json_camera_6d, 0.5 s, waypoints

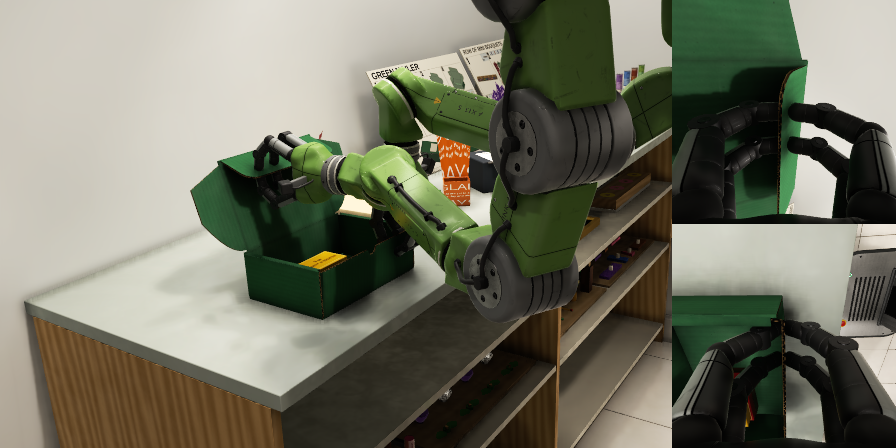R 112 36 1278, 3 94 34, 78 19 -60, 0, tips 18 -7 146, 18 6 146, -18 6 145, -18 -8 146. L -121 -89 1237, -78 -9 62, -11 -95 -28, 1, tips 19 11 129, 18 -6 129, -18 -6 130, -18 11 129. Base. Camera 1297, -7 -95 -31
{"right": {"position": [0.112, 0.036, 1.278], "rotation": [0.627, -0.283, 0.726, 0.779, 0.186, -0.600], "gripper": 0.000, "thumb": [0.018, -0.007, 0.146], "index": [0.018, 0.006, 0.146], "middle": [-0.018, 0.006, 0.145], "ring": [-0.018, -0.008, 0.146]}, "left": {"position": [-0.121, -0.089, 1.237], "rotation": [-0.620, 0.289, -0.729, -0.111, -0.953, -0.282], "gripper": 0.001, "thumb": [0.019, 0.011, 0.129], "index": [0.018, -0.006, 0.129], "middle": [-0.018, -0.006, 0.130], "ring": [-0.018, 0.011, 0.129]}, "base": [0.000, 0.000, 0.000]}

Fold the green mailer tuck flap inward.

{"right": {"position": [0.112, 0.036, 1.278], "rotation": [0.626, -0.282, 0.727, 0.779, 0.186, -0.599], "gripper": 0.001, "thumb": [0.018, 0.008, 0.138], "index": [0.018, -0.017, 0.133], "middle": [-0.018, -0.016, 0.133], "ring": [-0.018, 0.016, 0.133]}, "left": {"position": [-0.114, -0.086, 1.230], "rotation": [-0.622, 0.280, -0.731, -0.177, -0.960, -0.217], "gripper": 0.000, "thumb": [0.019, 0.005, 0.126], "index": [0.018, 0.007, 0.119], "middle": [-0.018, 0.006, 0.119], "ring": [-0.018, -0.004, 0.122]}, "base": [0.000, 0.000, 0.000]}
